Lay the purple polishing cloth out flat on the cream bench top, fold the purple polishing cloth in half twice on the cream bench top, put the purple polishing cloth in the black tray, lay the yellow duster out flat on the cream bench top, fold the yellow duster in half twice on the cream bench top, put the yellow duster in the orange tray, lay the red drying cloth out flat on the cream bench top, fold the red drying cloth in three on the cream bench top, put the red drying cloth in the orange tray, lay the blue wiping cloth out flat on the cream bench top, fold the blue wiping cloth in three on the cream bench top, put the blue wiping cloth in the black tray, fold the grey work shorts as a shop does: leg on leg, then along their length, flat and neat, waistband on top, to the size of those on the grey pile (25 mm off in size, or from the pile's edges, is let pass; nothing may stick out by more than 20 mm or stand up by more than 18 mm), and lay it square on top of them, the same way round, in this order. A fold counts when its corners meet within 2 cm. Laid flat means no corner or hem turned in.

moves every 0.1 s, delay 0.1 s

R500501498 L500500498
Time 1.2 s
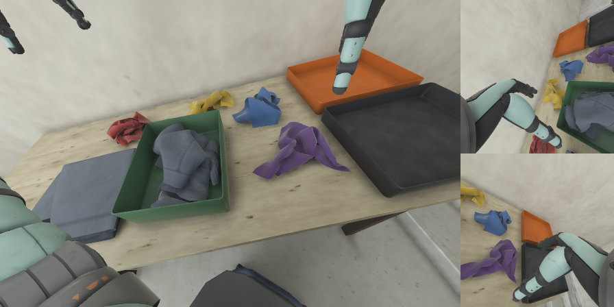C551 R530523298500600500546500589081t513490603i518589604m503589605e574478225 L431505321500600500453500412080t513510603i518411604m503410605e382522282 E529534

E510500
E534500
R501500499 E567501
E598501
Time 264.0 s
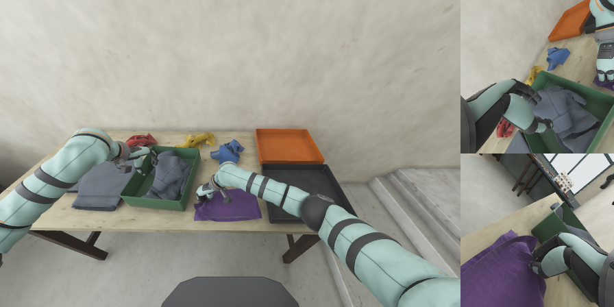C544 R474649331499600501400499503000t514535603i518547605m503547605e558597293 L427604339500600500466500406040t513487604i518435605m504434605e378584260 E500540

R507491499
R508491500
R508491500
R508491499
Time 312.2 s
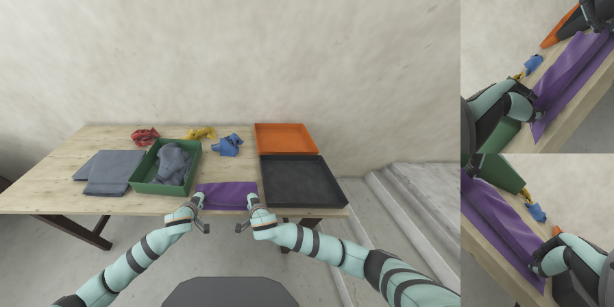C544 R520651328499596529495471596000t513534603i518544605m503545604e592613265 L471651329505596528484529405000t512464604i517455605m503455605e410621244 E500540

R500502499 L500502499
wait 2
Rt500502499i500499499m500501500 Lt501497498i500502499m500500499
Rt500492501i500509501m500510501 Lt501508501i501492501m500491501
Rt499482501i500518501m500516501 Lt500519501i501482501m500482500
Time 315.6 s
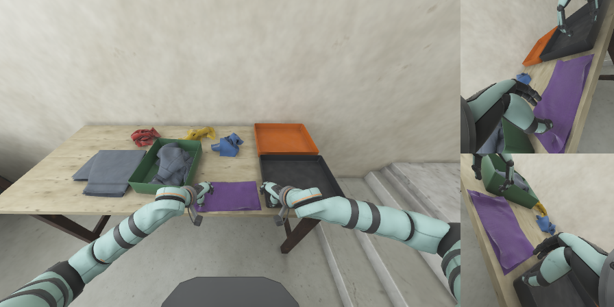C544 R535631324495599512458487590040t513513605i518565606m503565605e616584271 L477632325506599514454515413040t513487604i518434606m503435605e404613259 E500540

R500501499 L500501499
hold
hold
hold
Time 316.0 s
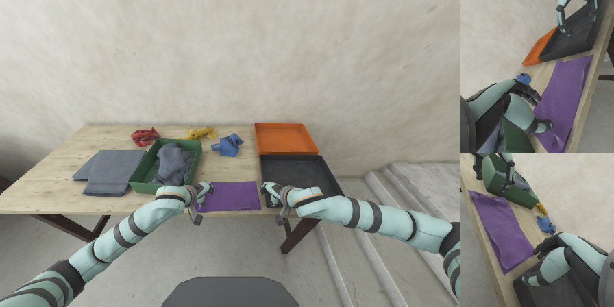C544 R535631324495599512457486589040t513513605i518565606m503565605e617584271 L477632325506599514454515413040t513487604i518434606m503435605e404613259 E500540

R501503496501499501500 L505503504498499501500
R502505492503498502500 L512503509496498501500
R503506489506497503500 L520504514494496502500
R503507486507496504500 L526504518493495503500
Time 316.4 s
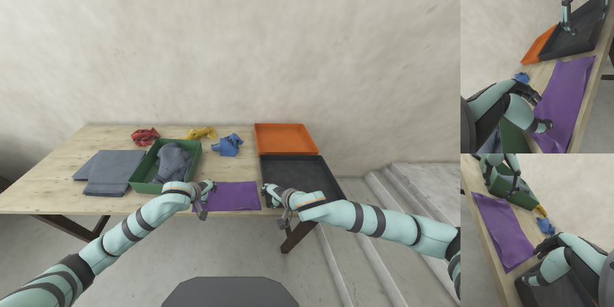C544 R536632322492598516456483588040t513513605i518565606m503565605e618584269 L481632328505599509456511411040t513487604i518434606m503435605e407613263 E500540

R504508484507496505500 L528504520493495503500
R504508484508496505500 L528504520493495503500
R504508484508496505500 L527505520493495503500
R504507485508496505500 L527505521493495503500
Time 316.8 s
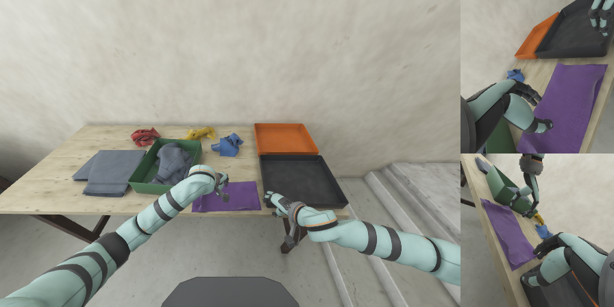C544 R537634316484595526452469582040t513513605i518565606m503565605e622587258 L493634337500600497463498407040t513487604i518434606m503435605e423612275 E500540

R504507485508496504500 L528505521493495502500e533483526
R505507484507495504500 L529505521493495502500e528474530
R505506484507495505500 L528504521493495502500e527468531
R504507485508496505500 L526504521494494503500
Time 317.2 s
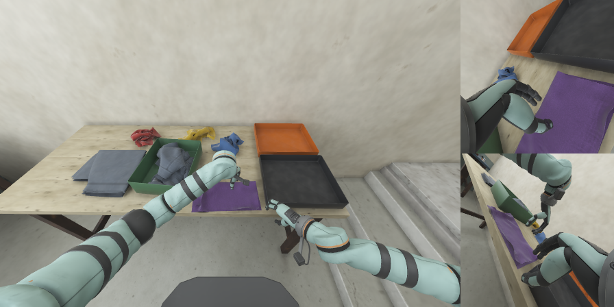C544 R539637310476590535449457575040t513513605i518565606m503565605e625589246 L506636346496599485470485406040t513487604i518434606m503435605e438604287 E500540

R501509488507496505500 L521507517494495502500e532477516
R499510490506496505500 L516509513494497501500
R498511491506497504500 L512511511494497501500
R498511492506497504500 L511513510494497501500
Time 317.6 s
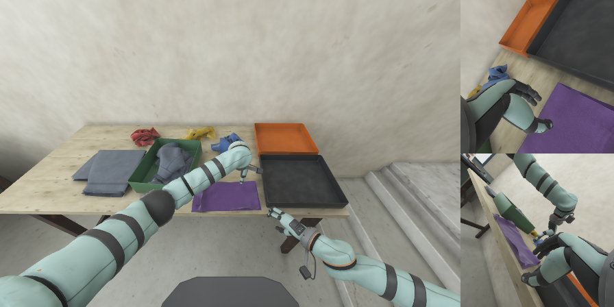C544 R539640305467584542448446567040t513513605i518565606m503565605e624593233 L514639353494596474477473406040t513487604i518434606m503435605e452593295 E500540

R498511492506497504500 L510514509495498501500
R498512492505498504500 L508513507496498501500e529476503
R498511494504499503500 L504511504
R498510496503499502500 L500510502
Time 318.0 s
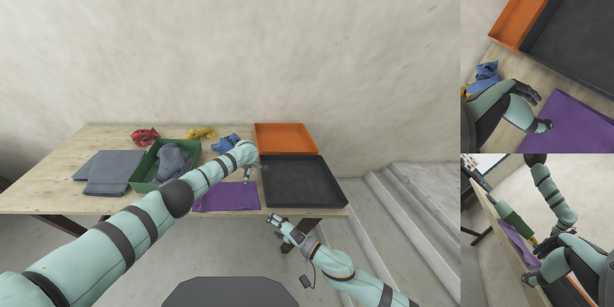C544 R538645302460578547449438560040t513513605i518565606m503565605e616602219 L519645357493594466481465408040t513487604i518434606m503435605e466583296 E500540

R497510497503500502500 L499511500
R498510497 L498511500
R498508497502500501500 L499509500e505495501
R499506498502500502500 L499507500500500500500
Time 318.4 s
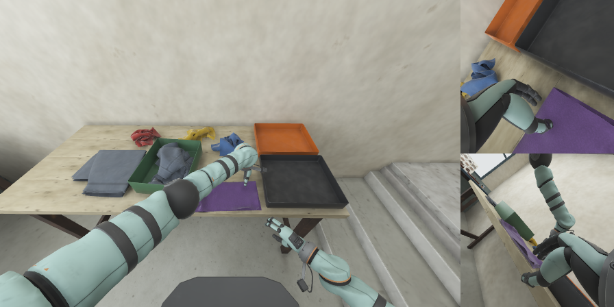C544 R538649301458576550451435557040t513513605i518565606m503565605e609608211 L519649357493594466481465408040t513487604i518434606m503435605e470582296 E500540

R499504499 L499504500
hold
R499502499
hold
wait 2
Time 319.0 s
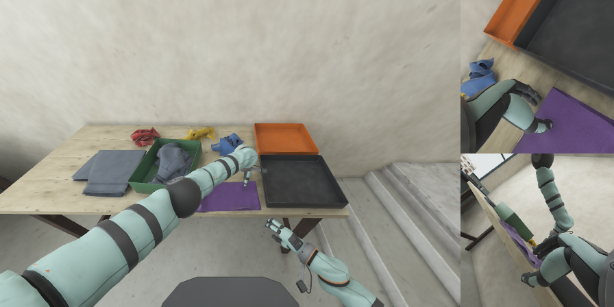C544 R537649301457574551452433557040t513513605i518565606m503565605e605610208 L519650357493594466481465408040t513487604i518434606m503435605e471581296 E500540

hold
R498501499
hold
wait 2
L500501497
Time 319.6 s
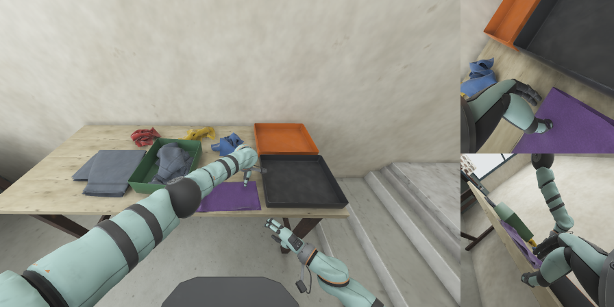C544 R537649301457574551452433557040t513513605i518565606m503565605e605610208 L519650357493594466481465408040t513487604i518434606m503435605e471581296 E500540

L500501494500501500500
L501501491500502500500e485506504
Re498501499 L501501490500503500500
L501502488500503500500
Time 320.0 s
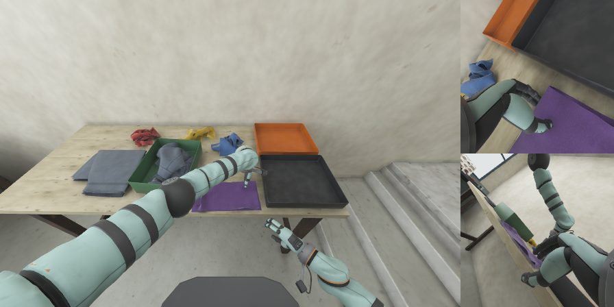C544 R537649301457574551452433557040t513513605i518565606m503565605e605610208 L519650354492594467479466408040t513487604i518434606m503435605e467582296 E500540

L501502487500503500500
L501502488500503500500
L501503488500502499500
L501503488500502500500
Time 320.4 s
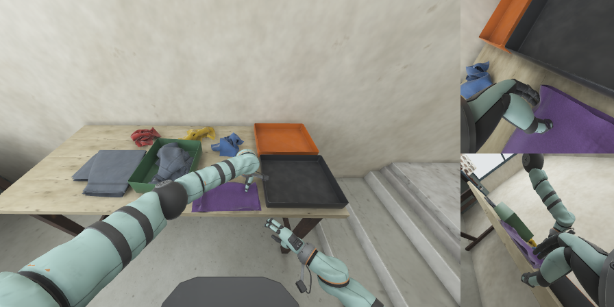C544 R537649301457574551452433557040t513513605i518565606m503565605e604611208 L520650349491594467475466409040t513487604i518434606m503435605e462586297 E500540

L501502488500503500500
L500502491
L500502494500501500500
hold
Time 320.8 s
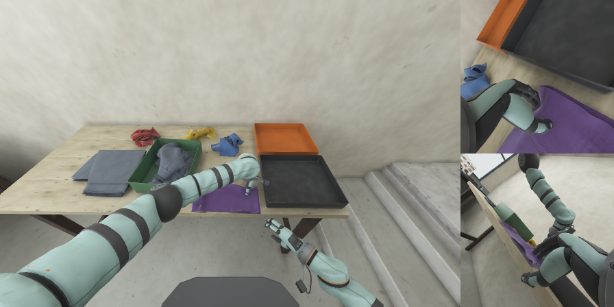C544 R537649301457574551452433557040t513513605i518565606m503565605e605611208 L520651345490594468472467410040t513487604i518434606m503435605e458588296 E500540

hold
hold
L500502497499501500500
L500502495i500500499
L499502493500501500500
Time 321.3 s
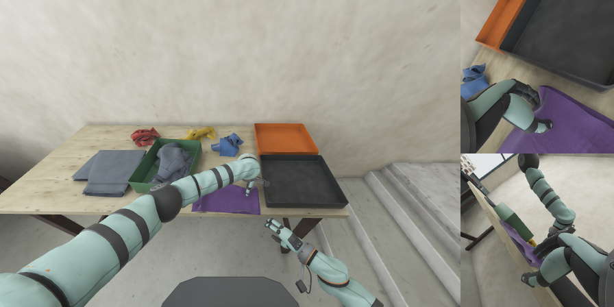C544 R537649301457574551452433557040t513513605i518565606m503565605e605611208 L521651344489594468471466411039t513487604i518435606m503435605e458589296 E500540

L498502492
L499501492500501499500m501499500
L499501492499502499500i500500501
L499502491
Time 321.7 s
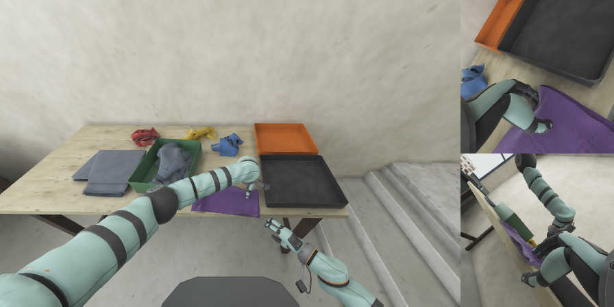C544 R537649301457574551452433557040t513513605i518565606m503565605e605611208 L520651341489594468470466411040t513487604i518434605m503435605e455590296 E500540

L499501491500501500500e494500501
L499501493500501500500
L499501495
hold
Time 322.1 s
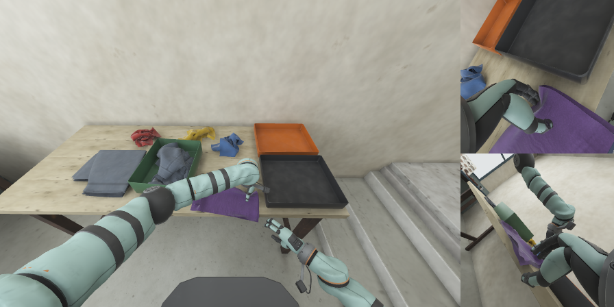C544 R537649301457574551452433557040t513513605i518565606m503565605e604611208 L520651338489594468468466412040t513487604i518434606m504434605e452591296 E500540

hold
hold
R498504501501500501500t500498500i500502500m500502500
R496507503503500502500
R494509505504500503500m500502500
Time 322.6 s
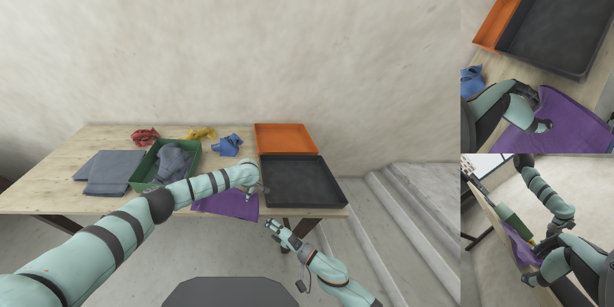C544 R537650301456574551452432556041t513513605i518566606m503566605e603612207 L520650338489594468468466412040t513487604i518434606m504434605e452591296 E500540

R492510506505500504500
R492511507506500504500
R492512506506501504500
R491512506505501504500
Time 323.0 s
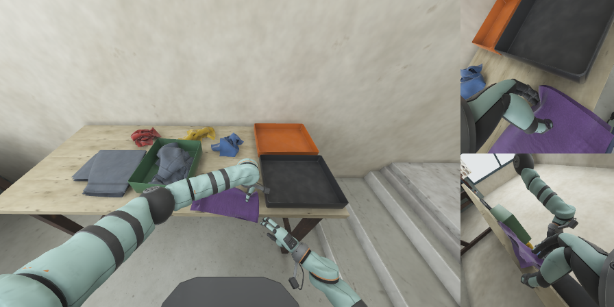C544 R534653304452567557456426551043t512511605i518567606m503568605e591618206 L520650338489594468468466412040t513487604i518434606m504434605e452591296 E500540

R491511506504500503500
R492508507503500502500
R492504508
R493502508501500501500
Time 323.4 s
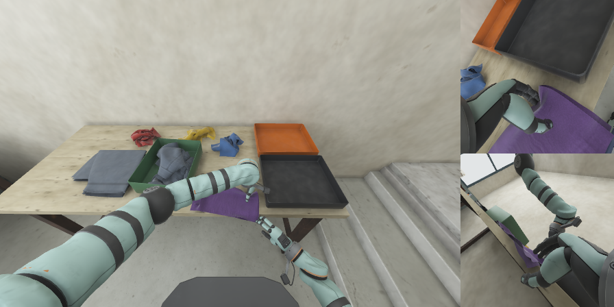C544 R530657308449560561461420546044t512511605i518567606m503568605e581623207 L520650338489594468468466412040t513487604i518434606m504434605e452591296 E500540

R493502507
R492502507
R492503508501500500500
R493502508
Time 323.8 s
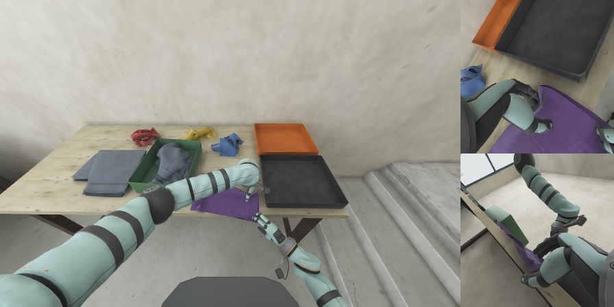C544 R527657311448559562461419545044t512511605i518567606m503568605e579624211 L520650338489594468468466412040t513487604i518434606m504434605e452591296 E500540

R493501507501500501500
R494502506
R496502504
R498501502
